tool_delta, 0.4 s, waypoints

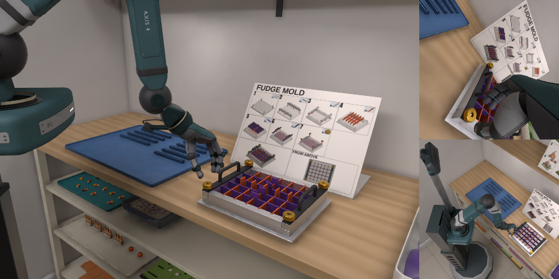R -4 359 793, 21 95 -25, 76 0 65, 36, tips 15 21 124, 24 72 125, 6 72 126. Base. Camera 1309, 0 33 95, 100 0 0

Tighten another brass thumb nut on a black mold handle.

R510500526500500500493t501505499i499496499m500497499 B500500500
